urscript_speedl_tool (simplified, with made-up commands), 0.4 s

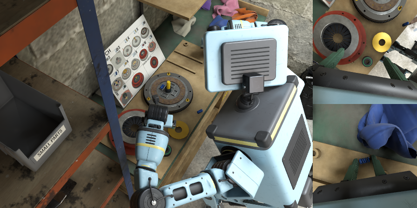R 312 1209 1228, 4 93 37, 99 0 -11, 37. L 12 1065 629, 4 94 34, 99 0 -11, 110. Base. Camera 1237, 0 82 57, 100 0 0

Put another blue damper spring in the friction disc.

right: speedl(in_tool([0.000, 0.000, -0.007, 0.00, 0.00, -0.01]), a=5)
right: rq_move(255)
left: speedl(in_tool([0.000, 0.000, 0.000, 0.00, 0.00, 0.00]), a=5)
left: rq_move(0)
set_base([0.000, 0.000, 0.000])
